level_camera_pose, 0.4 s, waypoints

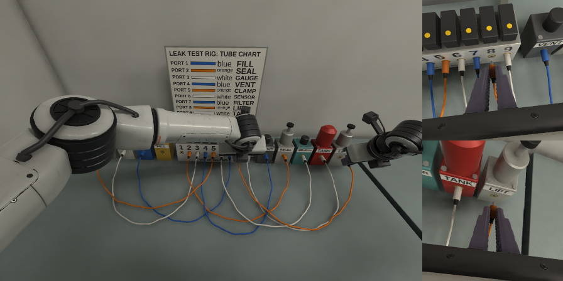R 483 448 452, 20 82 54, 98 -21 -4, 11. L 98 448 471, 8 84 54, 100 -7 -4, 12. Base. Head 0 38. Camera 518, 0 62 79, 100 0 0
R621612363520582554598479496011 L524612368508584554600493496012 B500500500 E500500

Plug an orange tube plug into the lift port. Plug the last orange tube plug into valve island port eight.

R621615365520582554598479496000 L525615370508584554600493495000 E501500
